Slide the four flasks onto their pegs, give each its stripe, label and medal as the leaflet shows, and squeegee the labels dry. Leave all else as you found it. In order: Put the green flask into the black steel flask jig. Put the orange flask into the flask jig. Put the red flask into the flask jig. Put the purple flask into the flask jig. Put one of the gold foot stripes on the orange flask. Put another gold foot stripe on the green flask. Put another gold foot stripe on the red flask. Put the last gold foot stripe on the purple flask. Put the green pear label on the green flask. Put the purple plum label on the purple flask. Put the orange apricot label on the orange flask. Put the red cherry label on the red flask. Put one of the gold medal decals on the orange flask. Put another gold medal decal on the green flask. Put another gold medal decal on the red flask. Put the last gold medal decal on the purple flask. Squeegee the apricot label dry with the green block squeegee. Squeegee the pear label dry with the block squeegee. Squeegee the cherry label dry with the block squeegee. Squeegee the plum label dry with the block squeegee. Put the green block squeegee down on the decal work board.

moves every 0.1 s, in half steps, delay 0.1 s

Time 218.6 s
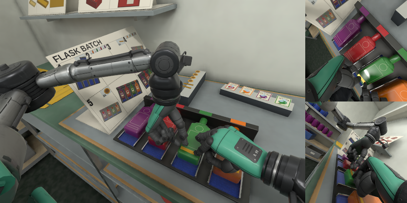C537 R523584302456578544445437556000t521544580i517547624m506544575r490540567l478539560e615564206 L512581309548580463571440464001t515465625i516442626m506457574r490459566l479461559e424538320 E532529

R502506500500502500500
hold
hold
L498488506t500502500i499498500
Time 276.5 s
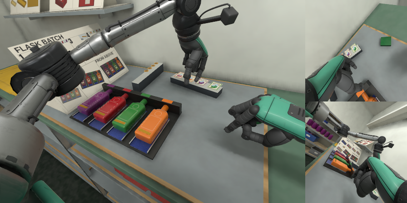C538 R539566304453577543444436552000t521544580i518547624m506544575r490540567l478539560e614509206 L528561354478595477435469430032t515486624i515421625m507457574r490460566l479461559e444531324 E531529

Re498512492 Le506522508
Re498510490 Le506520508
Re496512492 Le508524510
Re494512490 Le508526510
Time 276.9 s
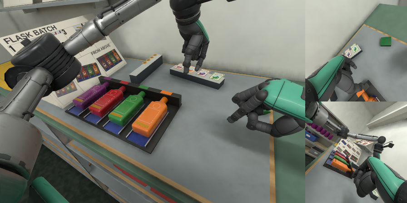C539 R537558300453577543443436552000t521544580i518547624m506544575r490540567l478539560e611504202 L525554351479595477436469430032t515486624i515421625m507457574r490460566l479461559e443528322 E531529

Re494514490 Le510528512
Re492514488 Le510528512
Re490514488 Le512528512
Re492518488 Le512528512
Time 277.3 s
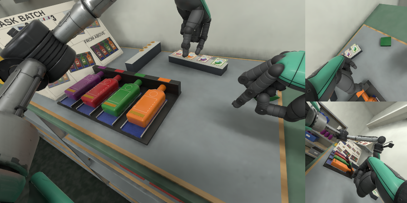C542 R534547296452577543443436552000t521544580i518547624m506544575r490540567l478539560e608497196 L522543346479595477436469430032t515486624i515421625m507457574r490460566l479461559e441523320 E531529

Re504534488 Le512526510
R498498498e518556491 Le512526510
Re524564493 Le512524510
R502500500e522560497 Le512522510
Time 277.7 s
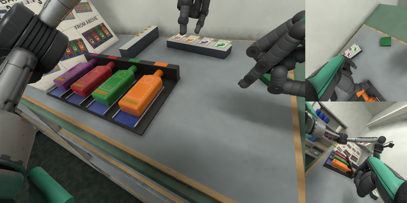C544 R531537292452577542443436551000t521544580i518547624m506544575r490540567l478539560e607494190 L519532342479595477436469429032t515486624i515421625m507457574r490460566l479461559e441519318 E531529

Re518550499 L500500500e510518508
Re514542501 Le508516506
Re510534502 L500502500e508514506
R500502500 Le506510504
